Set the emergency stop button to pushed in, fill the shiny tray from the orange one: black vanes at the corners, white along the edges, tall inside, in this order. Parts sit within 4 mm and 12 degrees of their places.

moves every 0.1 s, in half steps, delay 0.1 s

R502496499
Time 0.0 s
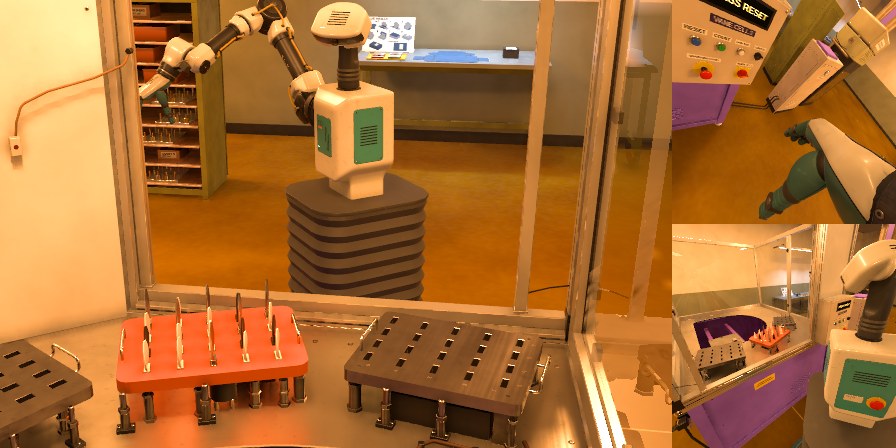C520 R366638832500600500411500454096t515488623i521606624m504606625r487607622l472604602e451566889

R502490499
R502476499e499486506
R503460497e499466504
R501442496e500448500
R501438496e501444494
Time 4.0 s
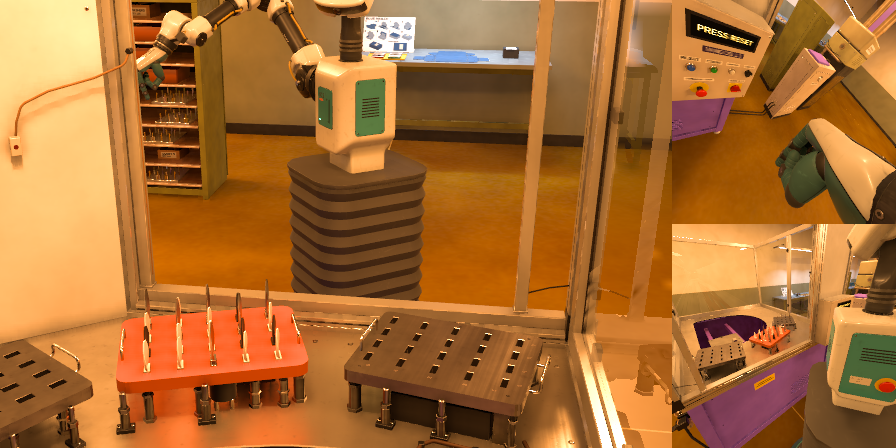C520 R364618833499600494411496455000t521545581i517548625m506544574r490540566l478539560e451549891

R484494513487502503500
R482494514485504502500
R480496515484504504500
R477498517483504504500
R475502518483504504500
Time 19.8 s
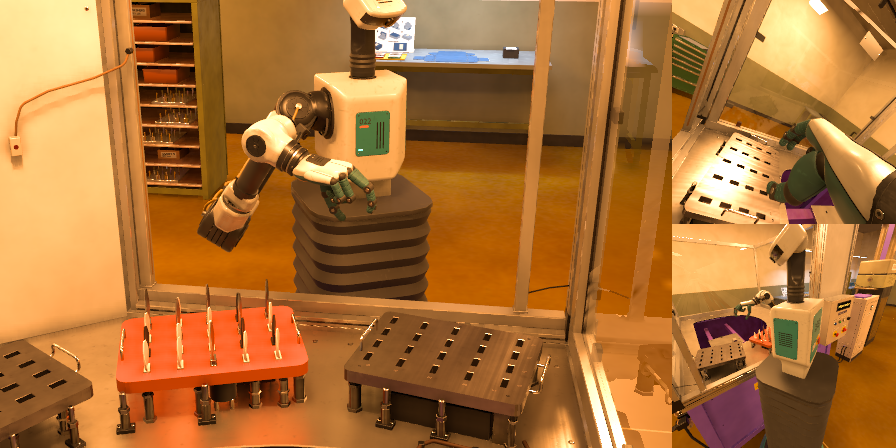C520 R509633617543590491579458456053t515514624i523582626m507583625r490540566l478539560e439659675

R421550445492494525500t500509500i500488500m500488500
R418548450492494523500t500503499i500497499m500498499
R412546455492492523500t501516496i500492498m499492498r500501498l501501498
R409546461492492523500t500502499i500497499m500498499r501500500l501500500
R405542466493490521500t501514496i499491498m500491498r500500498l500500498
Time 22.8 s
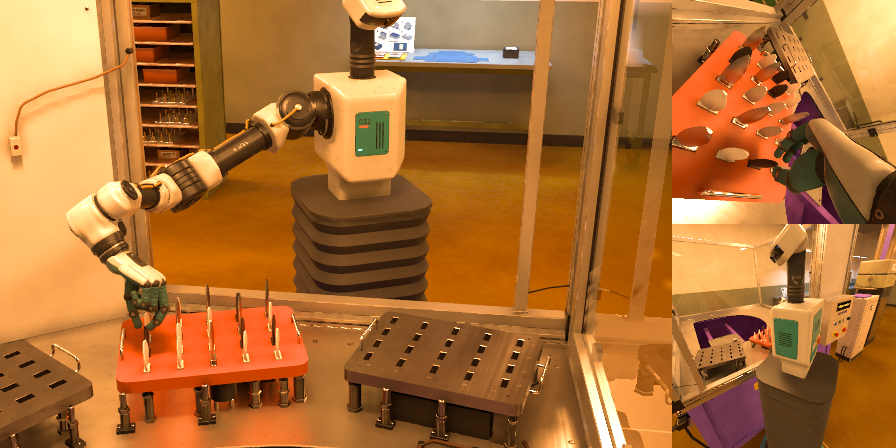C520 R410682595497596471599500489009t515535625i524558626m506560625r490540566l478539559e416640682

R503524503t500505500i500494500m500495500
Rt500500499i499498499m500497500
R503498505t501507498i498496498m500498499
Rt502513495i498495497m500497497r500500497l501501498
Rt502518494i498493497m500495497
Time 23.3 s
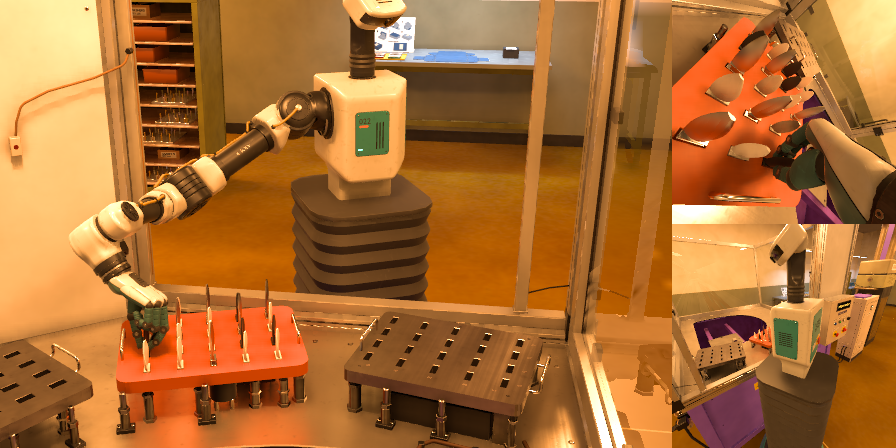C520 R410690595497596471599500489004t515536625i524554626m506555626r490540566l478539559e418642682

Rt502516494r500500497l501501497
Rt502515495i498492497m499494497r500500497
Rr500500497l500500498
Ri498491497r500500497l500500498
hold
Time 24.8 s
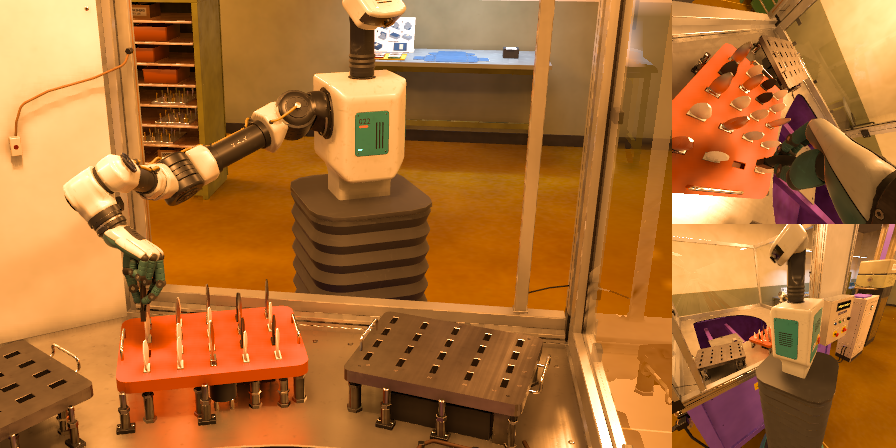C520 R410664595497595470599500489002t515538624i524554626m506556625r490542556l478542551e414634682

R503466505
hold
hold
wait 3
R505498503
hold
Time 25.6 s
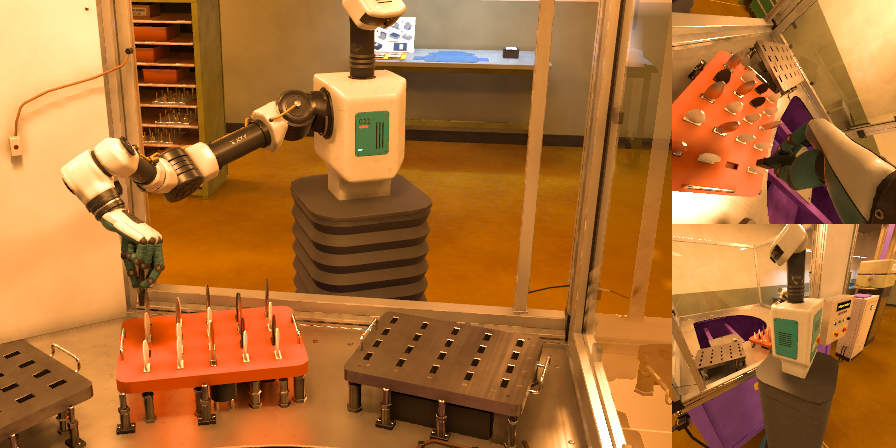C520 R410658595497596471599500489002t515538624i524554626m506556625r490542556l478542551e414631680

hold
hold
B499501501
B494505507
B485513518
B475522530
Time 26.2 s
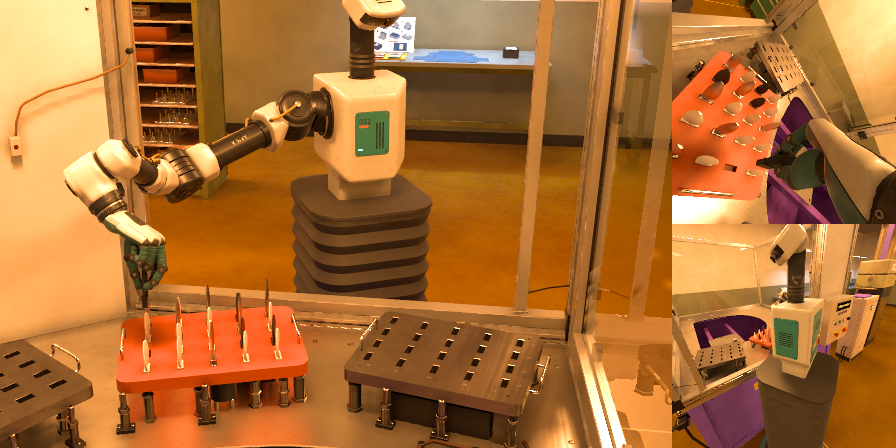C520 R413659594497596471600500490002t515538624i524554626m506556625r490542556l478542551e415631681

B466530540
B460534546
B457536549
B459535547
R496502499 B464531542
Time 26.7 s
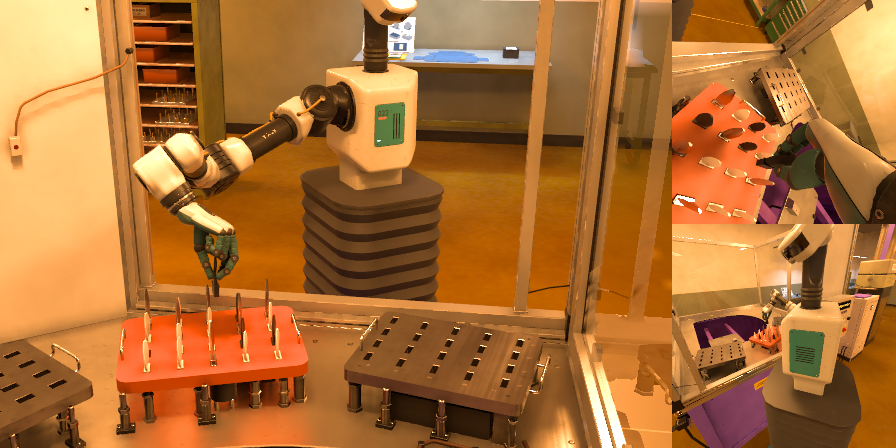C520 R448658605501595470600500506002t515538624i524554626m506556625r490542556l478542551e433631689

B472524534
B483515522
hold
hold
hold
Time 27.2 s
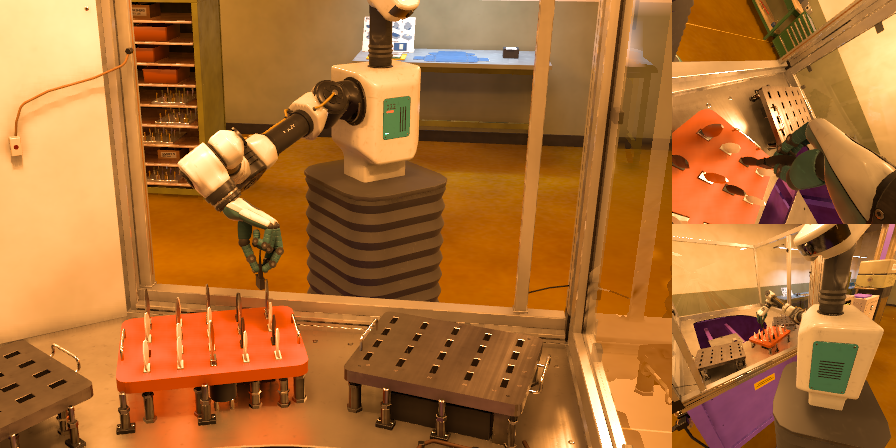C520 R464658612504595470599500514002t515538624i524554626m506556625r490542556l478542551e447632694

hold
hold
hold
hold
hold
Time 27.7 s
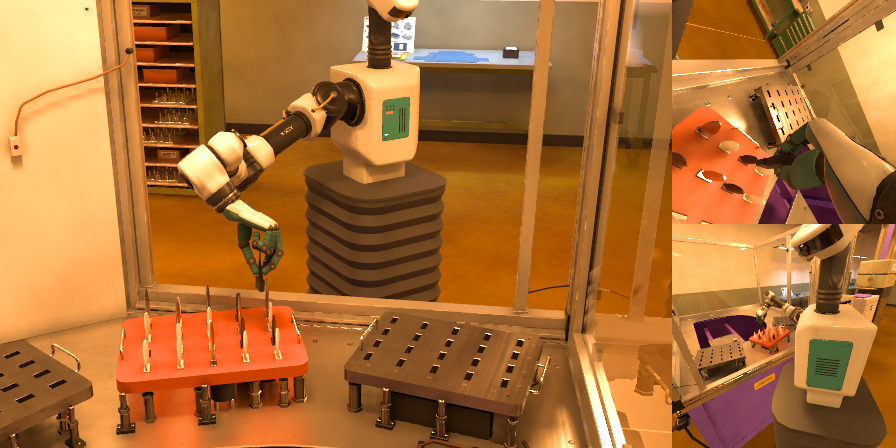C520 R465658611504596471599500514002t515538624i524554626m506556625r490542556l478542551e446631694

hold
hold
hold
R520496509500506500500
R543494517500514500500
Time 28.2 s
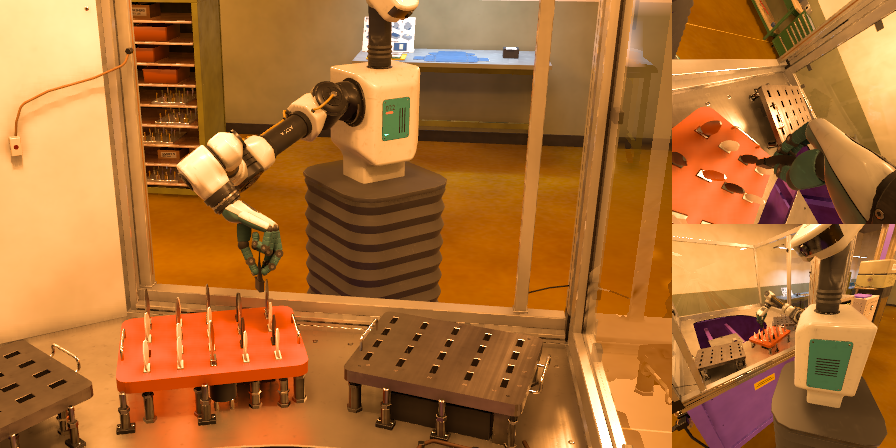C520 R465658611504596471599500514002t515538624i524554626m506556625r490542556l478542551e446631694

R573494529498524500500
R598494535499530498500
R613496541499534498500
R620496540499536496500
R622498539499536496500
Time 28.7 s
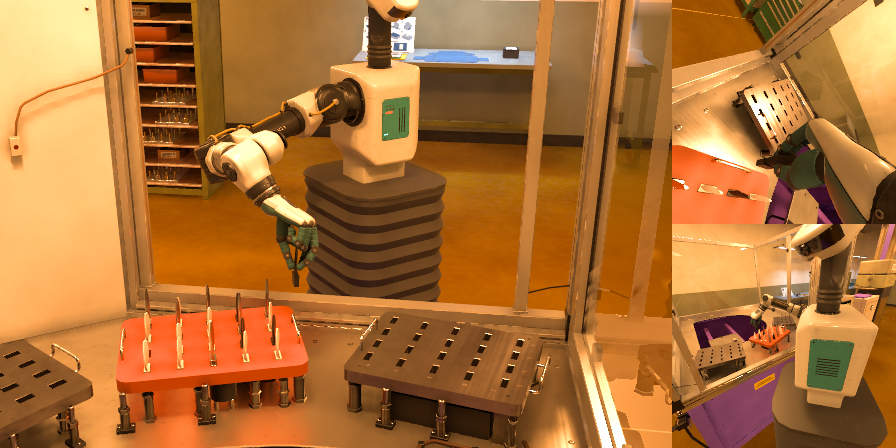C520 R485658617497595470600500491002t515538624i524554626m506556625r490542556l478542551e436628703

R621498537499536496500
R615498533499534498500
R606496531499532498500
R600496529499532498500
R594498528499530498500
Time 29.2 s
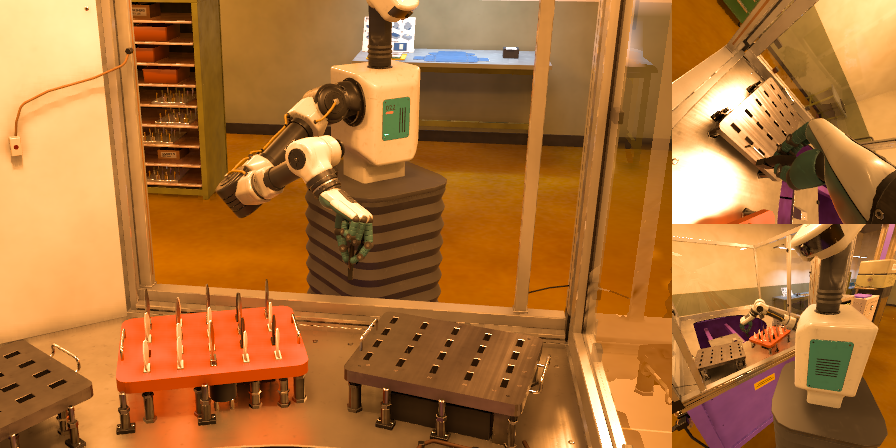C520 R512658626492595471593497464002t515538624i524554626m506556625r490542556l478542551e448648702

R592506529498528500500
R582530527500526500500
R570556524500522500500
R544578515500514502500
R518586509
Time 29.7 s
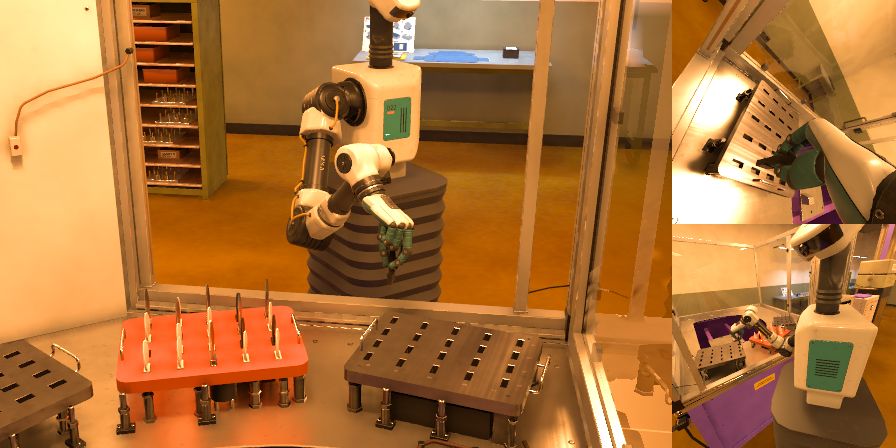C520 R531666632487596473583495444002t515538624i524554626m506556625r490542556l478542551e487673705

R501574504
R497556503
R501530502
hold
hold
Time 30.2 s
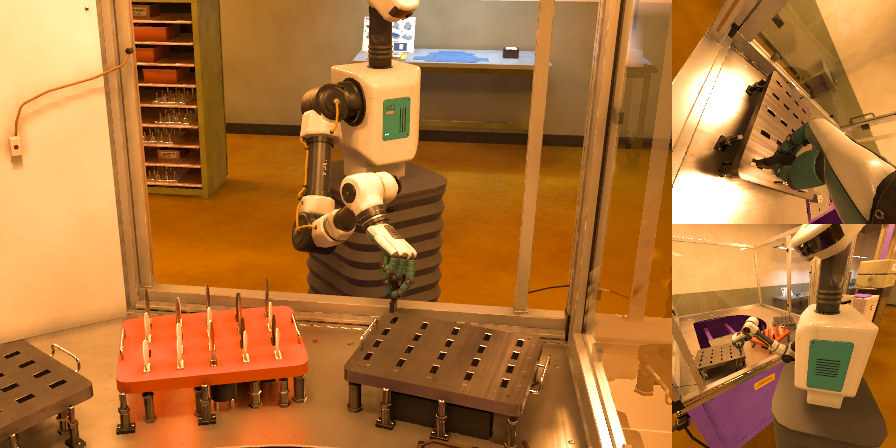C520 R532681632486595473582496443002t515538624i524554626m506556625r490542556l478542551e490680715

hold
hold
hold
hold
R498494501
hold
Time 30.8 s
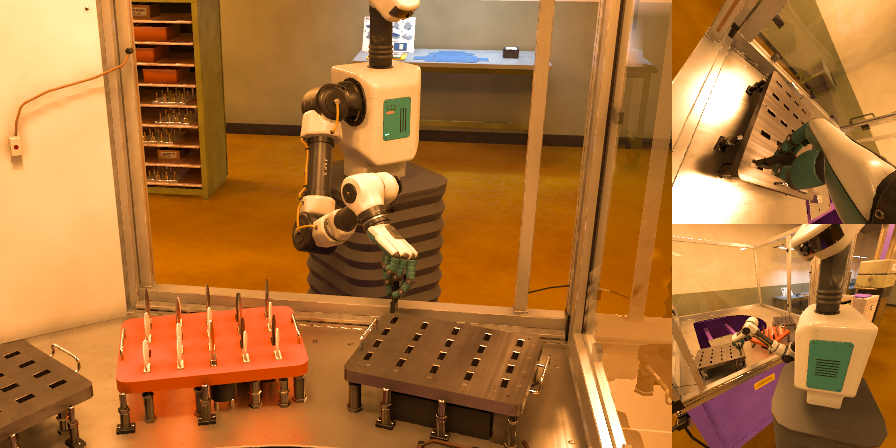C520 R532681632486595473582496443002t515538624i524554626m506556625r490542556l478542551e490680715

hold
hold
R502508499500506498500
R503518497499510496500
R503522497499510496500
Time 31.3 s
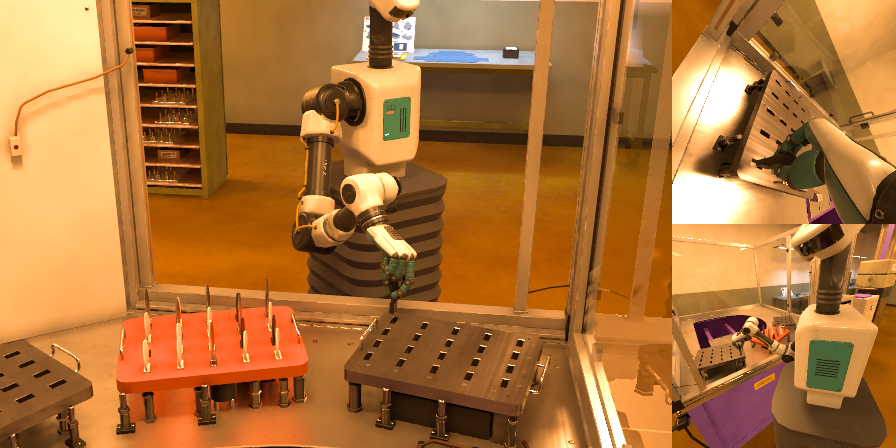C520 R532682631486595474581495441002t515538624i524554626m506556625r490542556l478542551e490680715

R503514497
R501510496
R500508498i498491496m500495498
R500508500
R501504502
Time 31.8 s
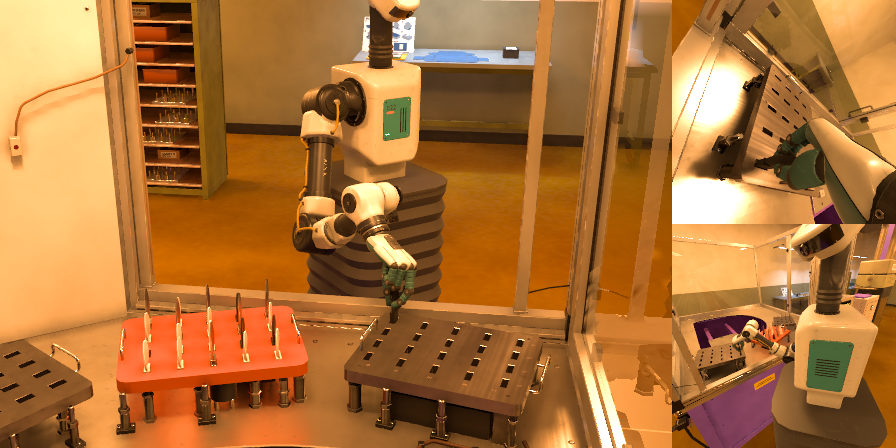C520 R532686630487596474579494439002t515538624i524554626m506556625r490542556l478542551e490681717

hold
R501498502
hold
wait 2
R501506504
R501516504
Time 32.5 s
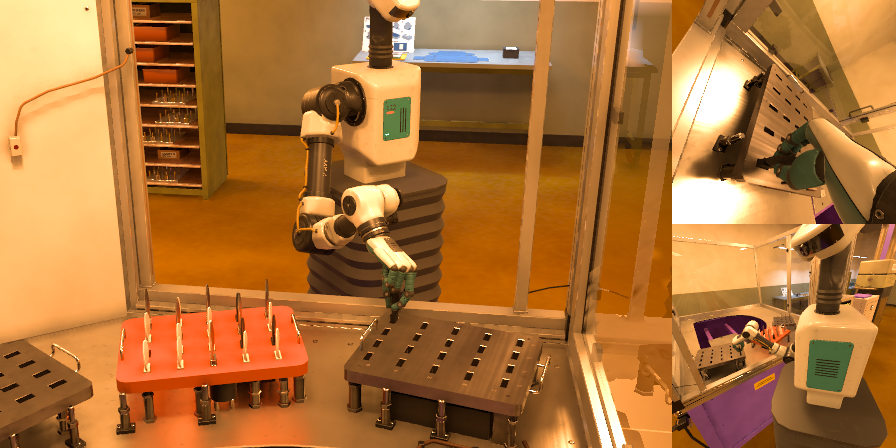C520 R532687630487596473579494439002t515538624i524554626m506556625r490542556l478542551e490682717

R501518504
R501510502
R501504502
hold
hold
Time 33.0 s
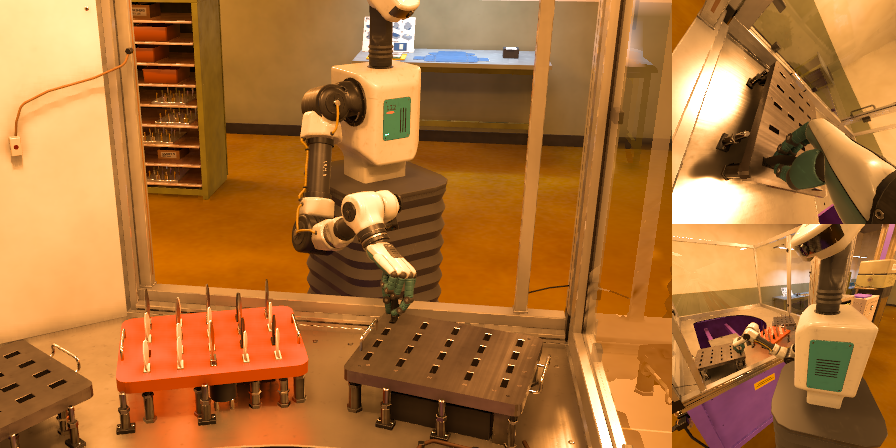C520 R532690630487596473579494439002t515538624i524554626m506556625r490542556l478542551e489683719

hold
hold
hold
R503498503
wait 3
Rt503511497i499494498m500495498
R504498501t501504499i500498499m500498499
R504496501t500499500i500501500m500501500
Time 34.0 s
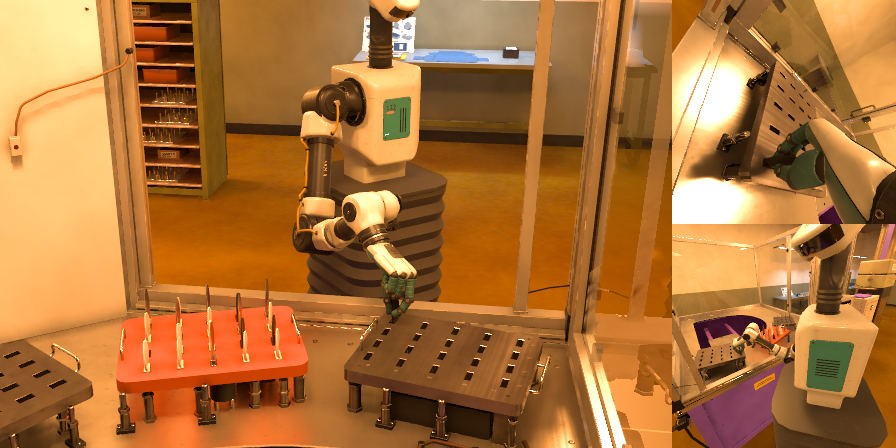C520 R532690630487595473579494439002t514538624i524554626m506556625r490542556l478542551e490683719

R504492501t500497500i500503500m500503500
R504476501t500495500i500505500m500505500
R503454503t500488500i499513500m500512500r500500503l501498502
R501422502t501490500i500511500m500509500r500499504l500499503
R501402502t501494500i500507500r500498507l501498506
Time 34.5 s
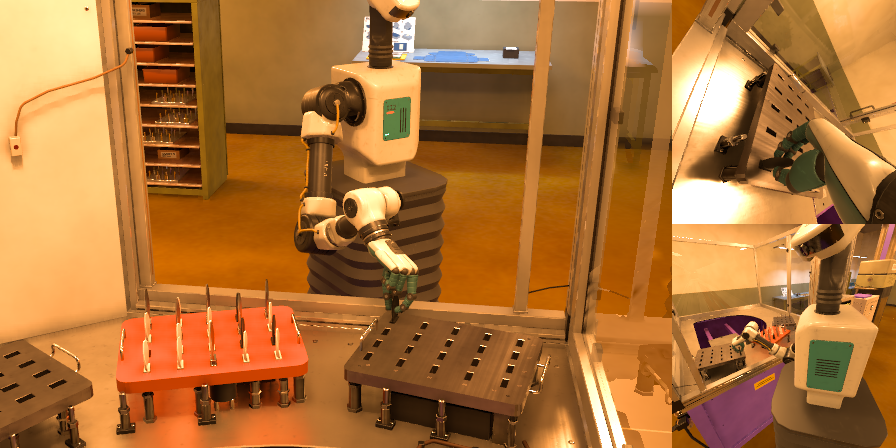C520 R533687630487596473579494439014t514532625i524560626m506562625r490542557l478541551e491682718

R501410502m500501500r500500504l500500504
R501434502r500500504
R501464502r500500502l500500502
Rr500500502
Rr500500502
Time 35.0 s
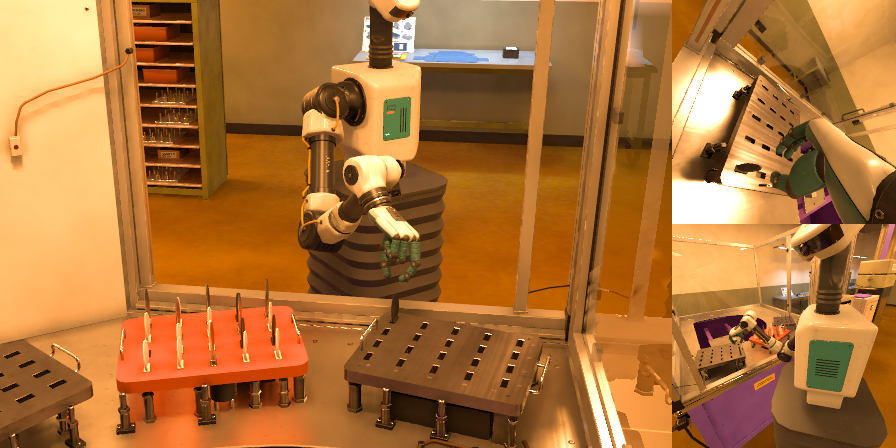C520 R533670630487595473579494439027t515526625i524567626m506568625r490541564l478540557e494677709

R500496502l501500501
Rr500499501
Rl501500501 B501503495
B506509482
B512518464
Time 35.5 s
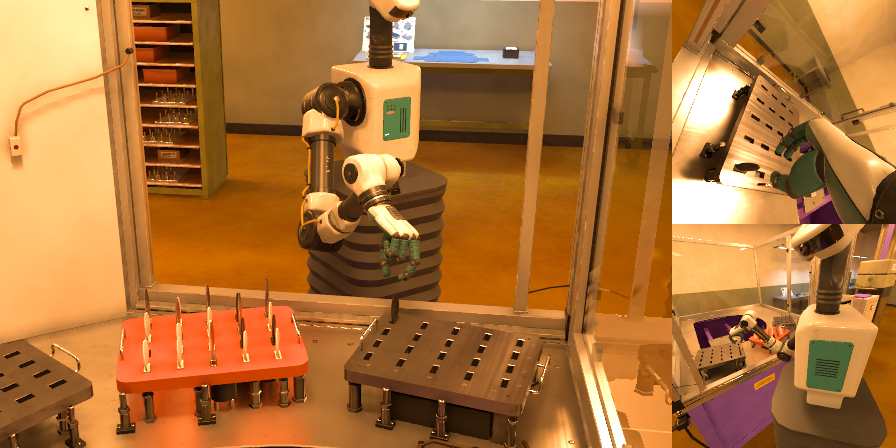C520 R532669630487596474579494438027t515526625i524567626m506568625r490541566l479540559e494676709

B517526449
B519531440
B519530440
B517526448
B513519462
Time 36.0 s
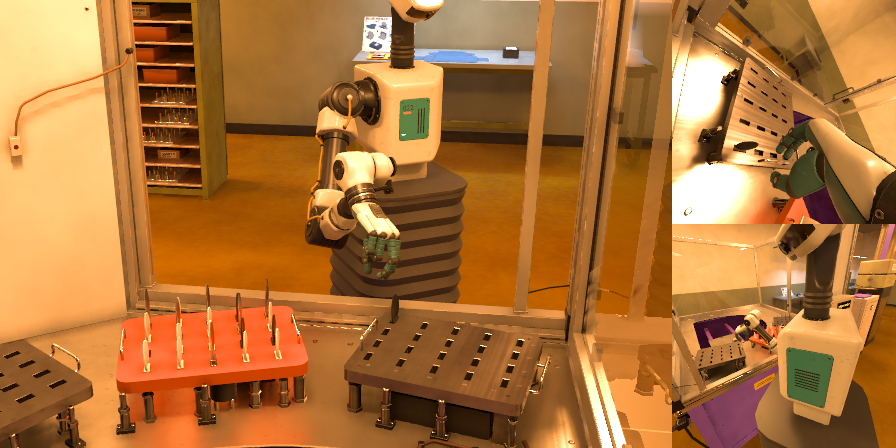C520 R522669632482595476566494426027t515526625i524567626m506568625r490540566l479540559e497677716

R490500499 B506510481
hold
hold
hold
hold
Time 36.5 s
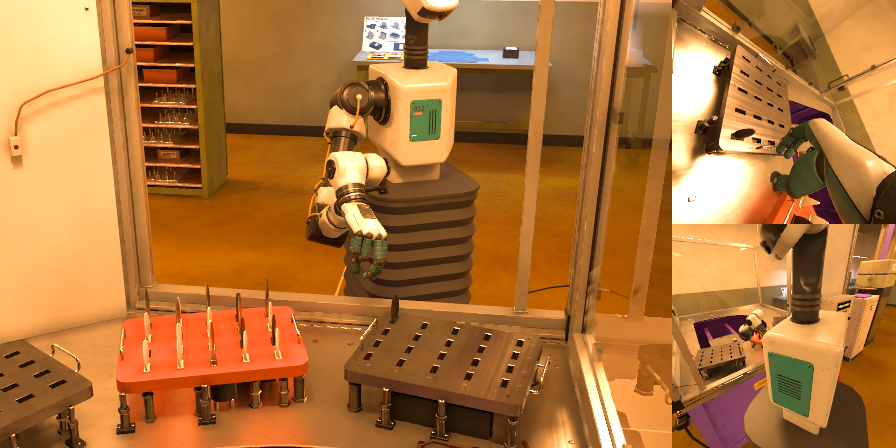C520 R515669633481596478561494421027t515526625i524567626m506568625r490540566l479540559e497676719

hold
hold
hold
hold
hold
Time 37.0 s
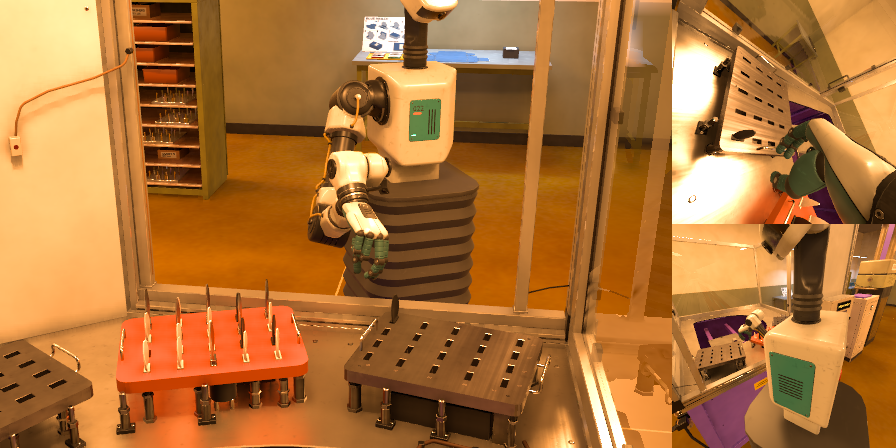C520 R517669633481596478561494421027t515526625i524567626m506568625r490540566l479540559e498676719

hold
R485496502500494500500
R462496503500486502500
R434496502500476502500
R415496503501470502500
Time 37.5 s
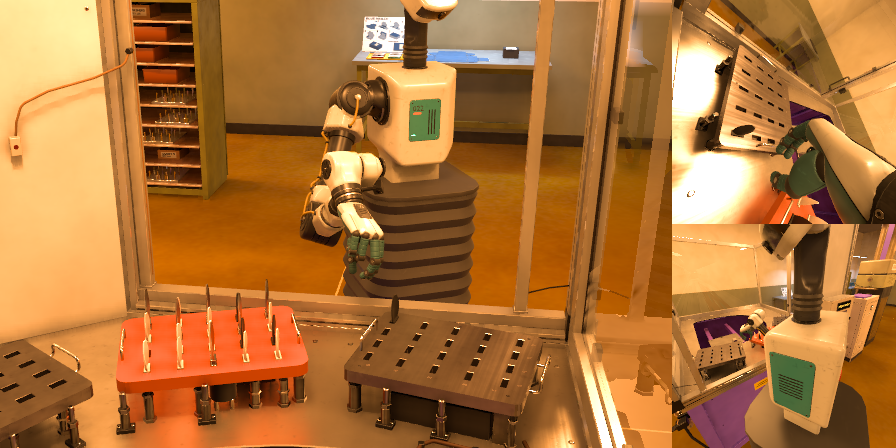C520 R513669633481595477564494423026t515526625i524567626m506568625r490540566l479540559e491675719

R404496505501468502500
R402496504502466500500
R402496504502464500500
R396496503502462500500
R390496501501460502500
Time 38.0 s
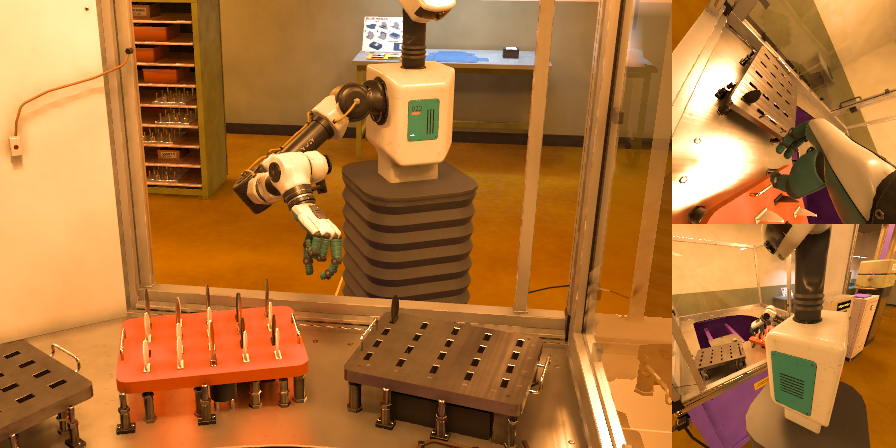C520 R490670633486595474583497444026t515526625i524567626m506568625r490540566l479540559e451651727

R386494500500460502500
R385494500500460502500
R385494500501460502500
R399496501501464502500
R423498501501470502500
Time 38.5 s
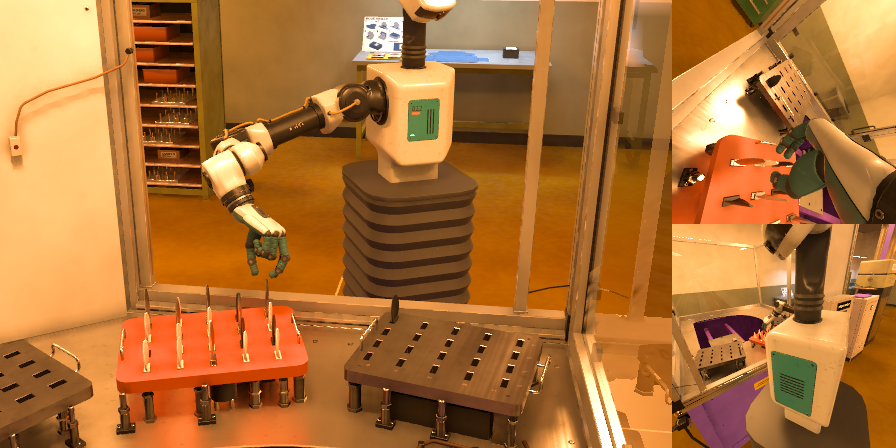C520 R462669632493595470597499474026t515526625i524567626m506568625r490540566l479540559e441632729

R452498502501480502500
R481498503
R497498505502496500500
hold
hold
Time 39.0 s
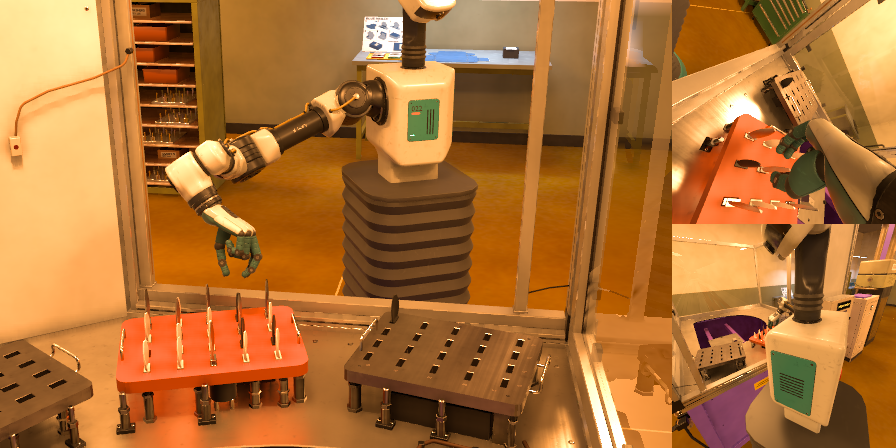C520 R450669632497595470599500489026t515526625i524567626m506568625r490540566l479540559e446634722

R503518503t500505500i500496500m500496500
R503544503t500506500i500494500m500495500
R504578501t500506500i500494500m500495500
R504594501t500506500i500494500m500495500
R504582501t500505500i500494500m500495500
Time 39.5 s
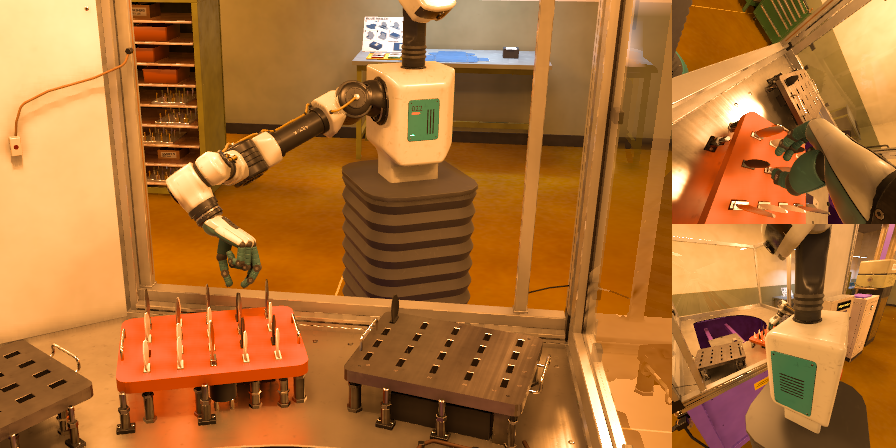C520 R450677632497596471599500489016t515531625i524562626m506563625r490540566l479540559e447638722

R503554503t500505500i500494500m500495500
R501522502500500502500t500505500i500493500m500495500
R503506505t500506500i500493500m500495500
Rt500501499i499498499m500495500
Rt500506498i499496498m500499499
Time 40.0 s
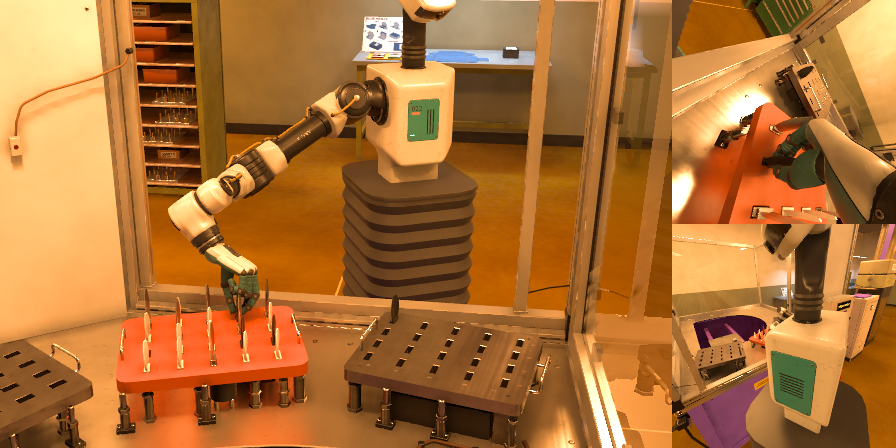C520 R450690632497596471599500489004t515537625i525554627m506556626r490540566l479540559e450643722

Rt501512495i498495497m500497497r500500498l500500499
Rt502518494i498492497m499496497r500500497l500500497
Rm499494497
Rm499493497r500500497
Rt502515495i498491497r500500497l501501498
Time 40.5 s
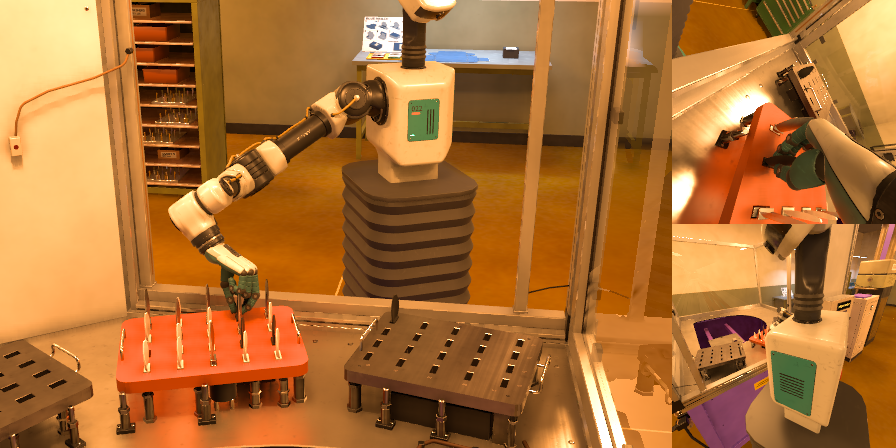C520 R450690632497596471599500489002t515538624i524554626m506556625r490540563l479540557e450643722

Rl501501498
R501490502r500500497l501501498
R501482502l500500498
R501468502r500501497l500500498
R503454503
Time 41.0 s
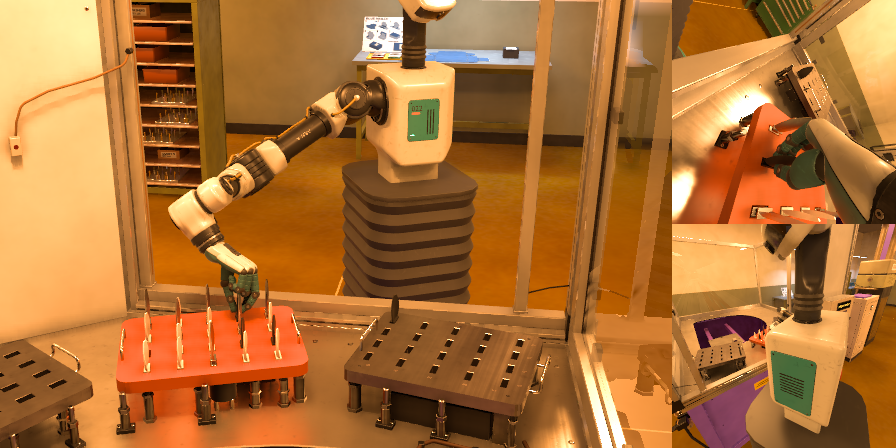C520 R450689632497596471599500489002t515538625i525554626m506556625r490540560l479541554e450643722

R503426503r500501498l500501498
R503400503
R501388504
R503390505r500501499
R503410503
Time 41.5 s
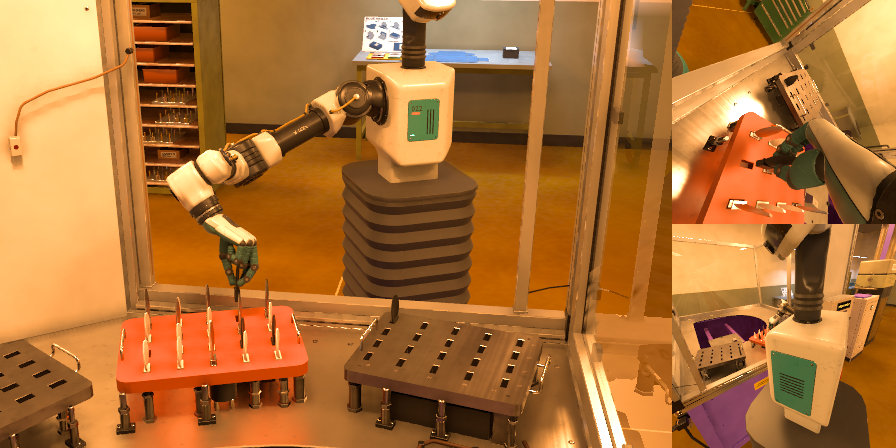C520 R450671632497596471599500489002t515538625i525554626m506556625r490541557l478541552e446636722

R503438503
R501468502
hold
hold
R503496503
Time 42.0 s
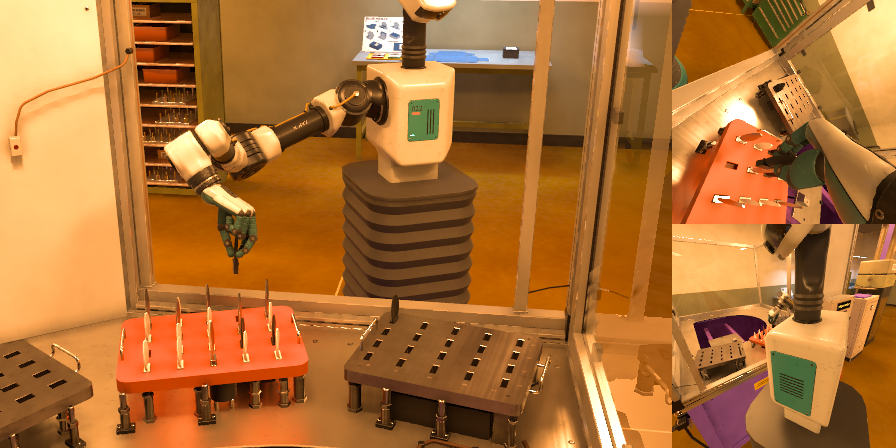C520 R450658632497596471599500489002t515538625i525554626m506556625r490542556l478541551e446632720

hold
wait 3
R503496505
hold
hold
R503496503
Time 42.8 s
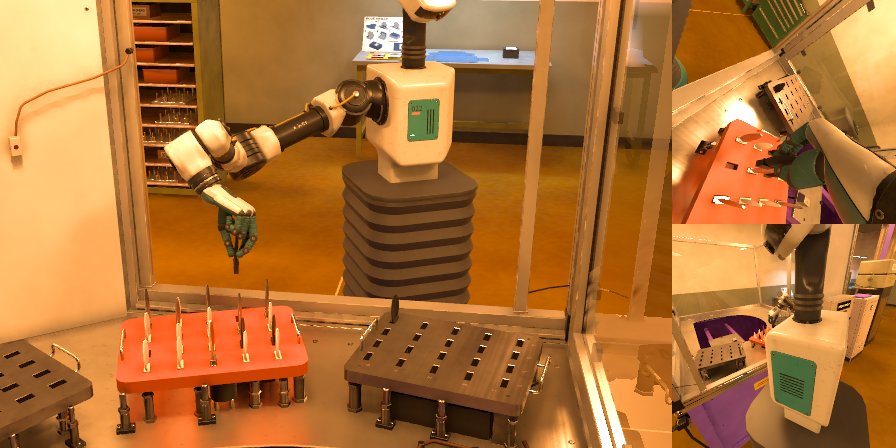C520 R450658632497596471599500489002t515538625i525554626m506556625r490542556l478541551e446632720

hold
R514496501500502500500
R533496498500504500500t503515494i497491496r500501499
R564496491500506500500
R594496487500508500500
R616496482498510500500
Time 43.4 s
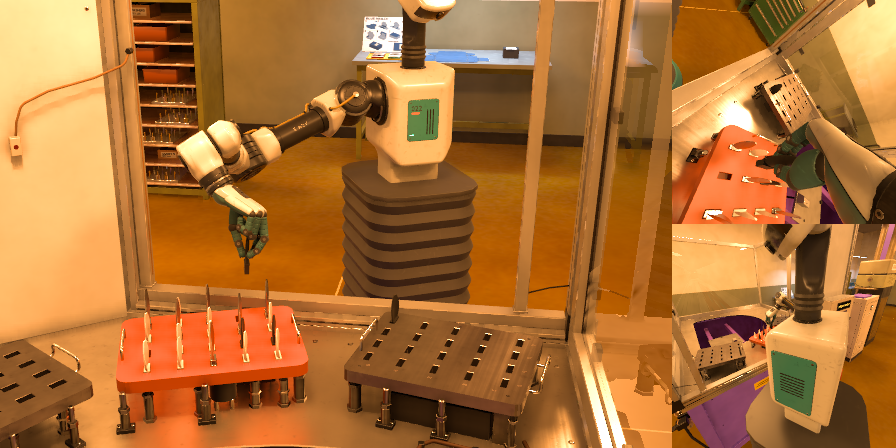C520 R458658631496596471599500486002t515538624i524554626m506556625r490543556l478541551e446633720

R623496479498512500500
R623496479499512498500
R623496479499512498500
R623496479499512498500
R623496479498512500500
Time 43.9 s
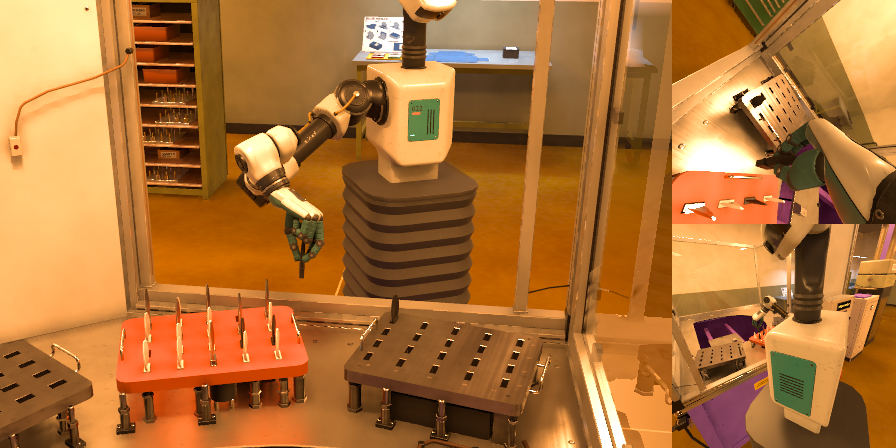C520 R488658626494595471597499477002t515538624i524554626m506556625r490543556l478541551e458646714

R625496480500512500500
R624496482500512500500
R622496481498512500500
R620496481498512500500
R620496481498512500500
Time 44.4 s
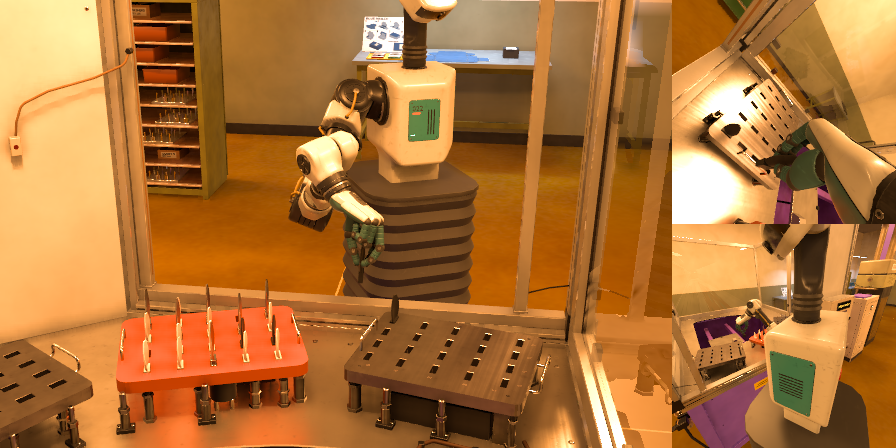C520 R517658620492595471594498467002t515538624i524554626m506556625r490543556l478541551e488659703

R622496481500512500500
R622496481498512500500
R620496481498512500500
R620496481498512500500
R622496481498512500500
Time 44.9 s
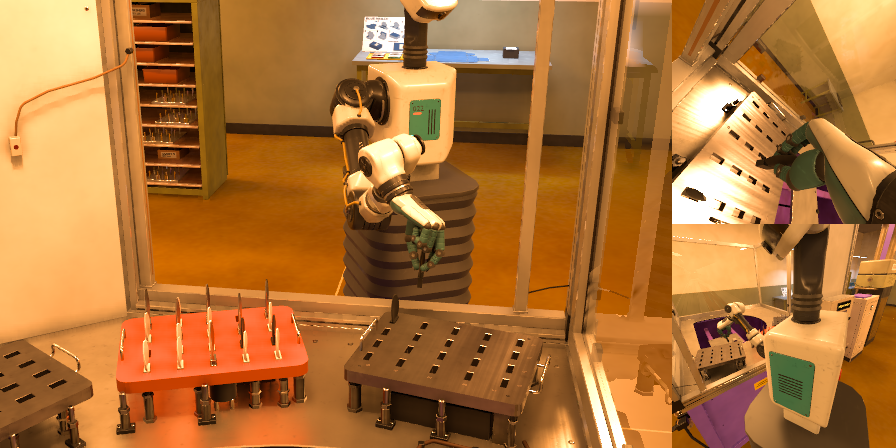C520 R547658615490595472590497457002t515538624i524554626m506556625r490543556l478541551e522659699

R620496481498512500500
R622496481498512500500
R620496481498512500500
R620498481498512500500
R610514482498510500500
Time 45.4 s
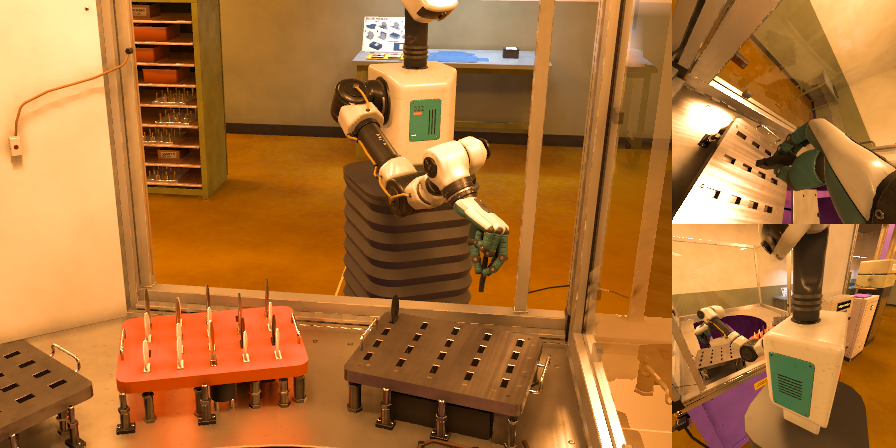C520 R577658610487595473586497448002t515538624i524554626m506556625r490543556l478542551e546650701

R595540485498510500500
R566570490
R534586496
R510588501499502498500
R500574502
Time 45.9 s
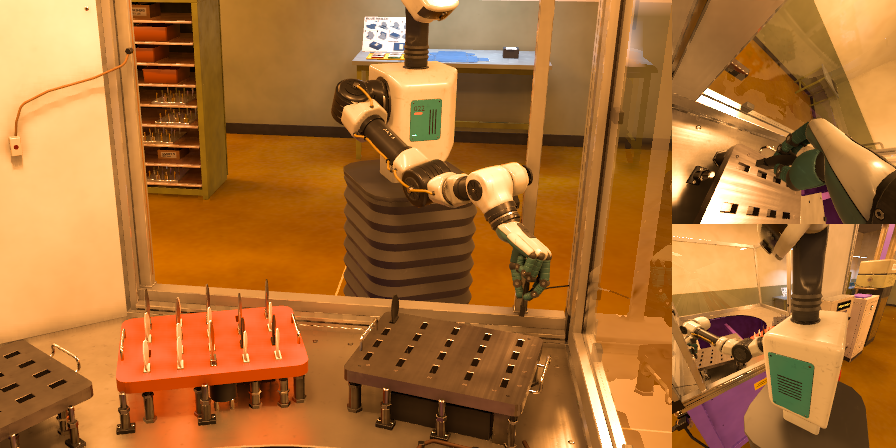C520 R594672607486595474583497444002t515538624i524554626m506556625r490543556l478541551e556644703

R498548501
hold
R500502502
R501496502
hold
R501498502
R500504502499506496500
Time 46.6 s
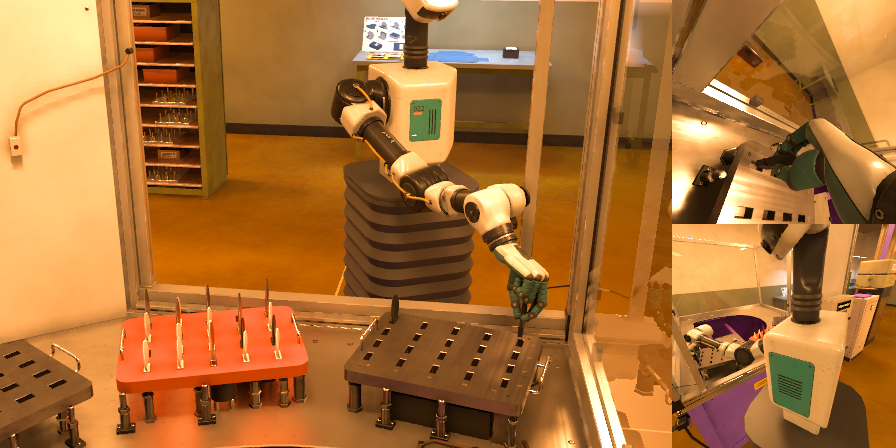C520 R594681606486595473582496443002t515538624i524554626m506556625r490543556l478541551e555648705

R498512500500512492500
R498516500
R500512498
R502512500
R502510499
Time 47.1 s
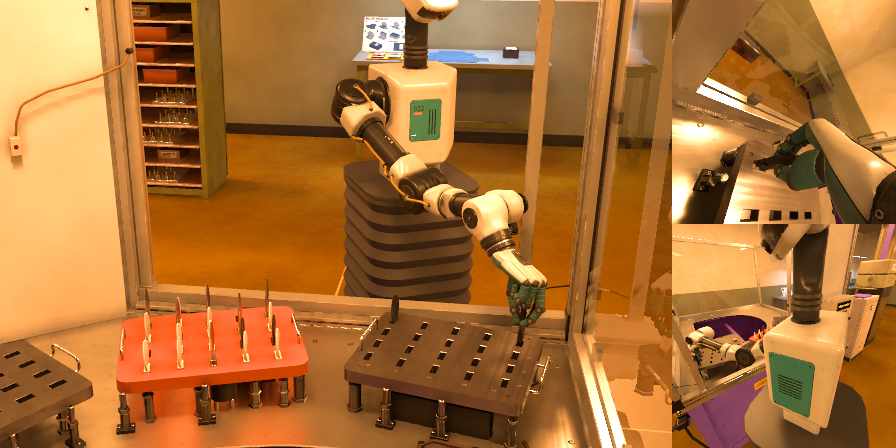C520 R593684606489596474579493439002t515538624i524554626m506556625r490543556l478541551e554649706

R500506500
R500506502
hold
hold
R501496502
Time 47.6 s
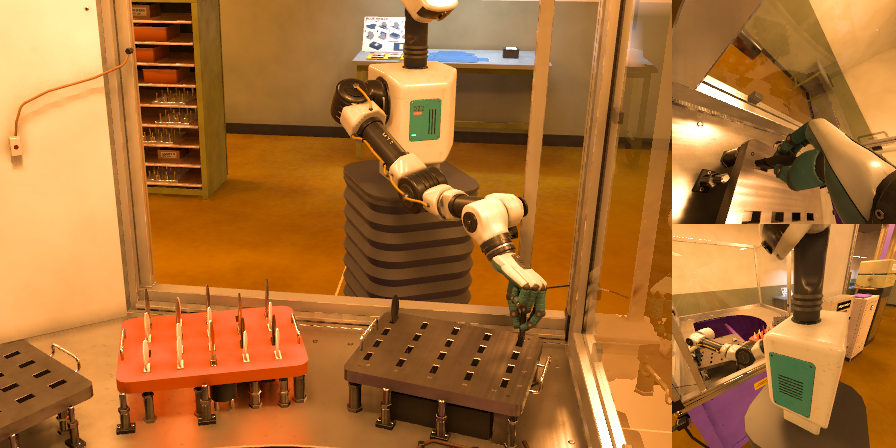C520 R593686605489596473579492439002t515538624i524554626m506555625r490543556l478541551e554649705

R503486503
R504482507
R503480511498500500500
Rt502515495
hold
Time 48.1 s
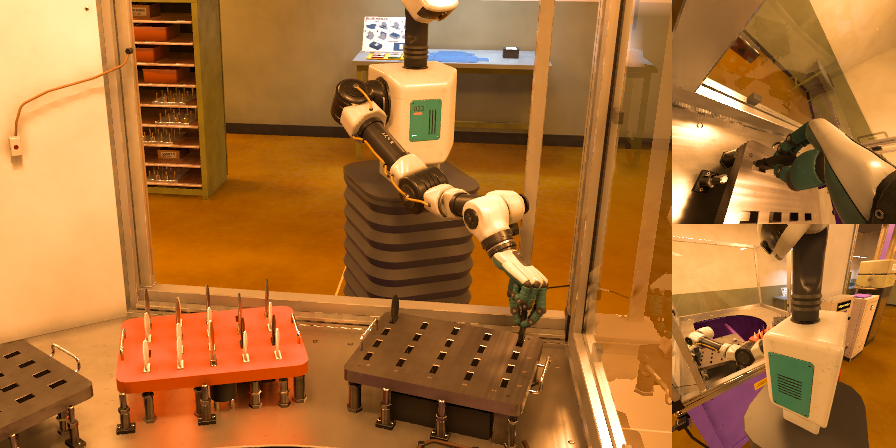C520 R594684606489596474579493439002t515538624i524554626m506555625r490543556l478541551e554649706

hold
hold
R501496502
hold
hold
R499496504500502500500
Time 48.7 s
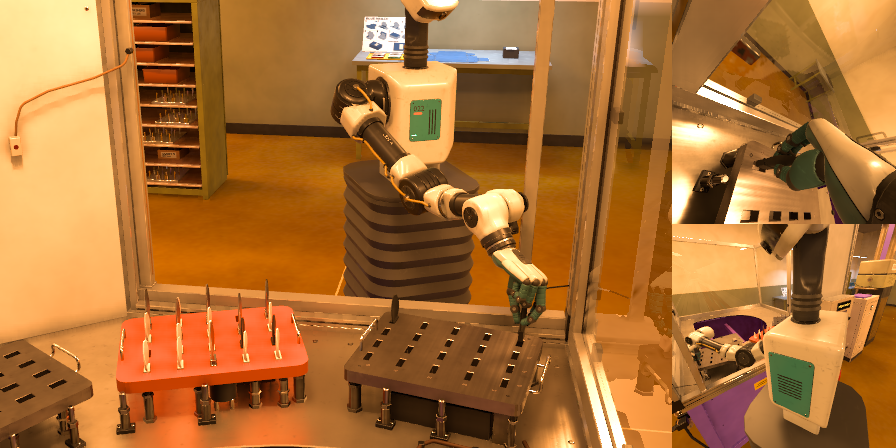C520 R594683606489596473579492439002t514538624i524554626m506555625r490543556l478541551e554650706

R500500502
R500504500
R500508498
R500508498
R500508500
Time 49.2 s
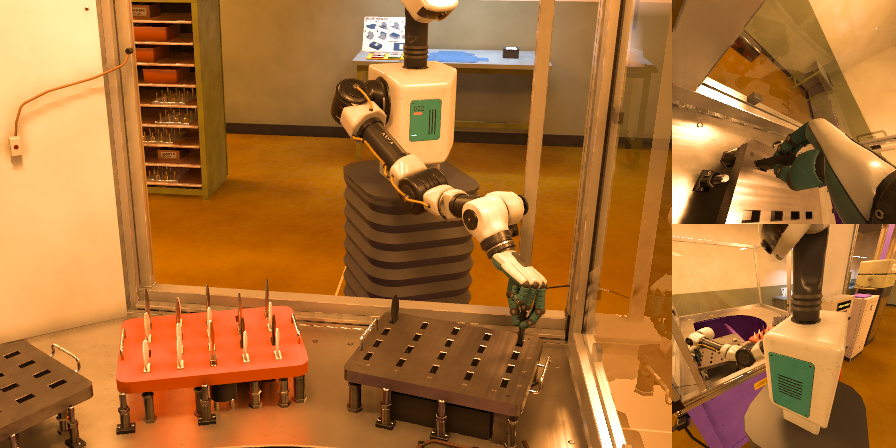C520 R593685605489596474578492438002t514538624i524554626m506555625r490543556l478542551e554650706

R501504502
R501502502
hold
hold
hold
